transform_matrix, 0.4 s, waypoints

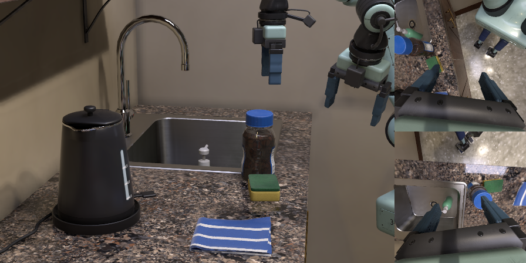R 276 -332 414, 0 0 -100, 52 86 0, 94. L 291 -54 387, -15 -32 -94, -37 90 -25, 94. Camera 1319 860 716, -55 -79 -27, -82 57 0
right matrix: -0.857 0.515 -0.003 0.276 0.515 0.857 -0.001 -0.332 0.002 -0.003 -1.000 0.414; gripper: 0.094
left matrix: -0.918 -0.369 -0.146 0.291 -0.310 0.896 -0.318 -0.054 0.248 -0.246 -0.937 0.387; gripper: 0.094

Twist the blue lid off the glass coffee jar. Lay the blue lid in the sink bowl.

right matrix: -0.420 0.908 -0.004 0.298 0.908 0.420 0.001 -0.319 0.002 -0.003 -1.000 0.400
left matrix: -0.658 -0.740 -0.142 0.289 -0.492 0.565 -0.662 -0.104 0.570 -0.366 -0.736 0.348
